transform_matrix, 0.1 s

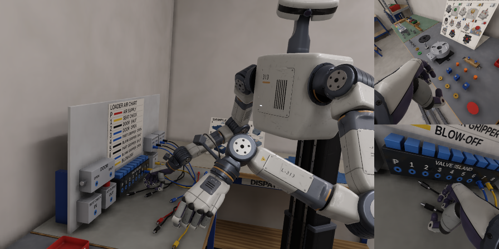R 374 -493 26, 31 19 -93, 55 -84 0, 19, tips 17 23 106, 17 70 107, 6 44 74, -10 40 66, -21 39 60. L 524 197 228, 20 -29 -93, -82 -57 0, 18, tips 17 -24 106, 17 -70 107, 6 -44 74, -10 -40 66, -22 -39 60. Base. Camera 804 788 574, -41 -90 -16, -91 41 7
right matrix: 0.780 0.546 0.305 0.374 0.511 -0.837 0.195 -0.493 0.362 0.004 -0.932 0.026; gripper: 0.019; thumb: 0.017 0.023 0.106; index: 0.017 0.070 0.107; middle: 0.006 0.044 0.074; ring: -0.010 0.040 0.066; little: -0.021 0.039 0.060
left matrix: 0.534 -0.821 0.204 0.524 -0.767 -0.571 -0.293 0.197 0.357 0.000 -0.934 0.228; gripper: 0.018; thumb: 0.017 -0.024 0.106; index: 0.017 -0.070 0.107; middle: 0.006 -0.044 0.074; ring: -0.010 -0.040 0.066; little: -0.022 -0.039 0.060
base: 0.000 0.000 0.000

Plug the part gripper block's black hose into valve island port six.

right matrix: 0.782 0.544 0.304 0.375 0.509 -0.839 0.192 -0.495 0.360 0.005 -0.933 0.022; gripper: 0.017; thumb: 0.017 0.026 0.106; index: 0.017 0.068 0.107
left gripper: 0.019; thumb: 0.017 -0.023 0.106; ring: -0.010 -0.040 0.065
